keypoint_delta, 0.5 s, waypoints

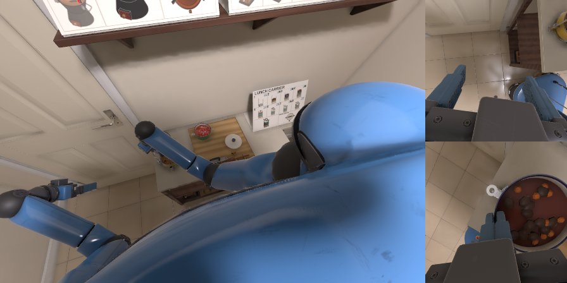R -313 681 349, -25 96 15, 52 1 85, 5. L -575 657 151, -1 91 43, 100 0 2, 94. Base. Camera 935, 0 87 50, 100 0 0

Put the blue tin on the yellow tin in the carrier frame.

R500587496505501507500500499 L500500500 B500500500
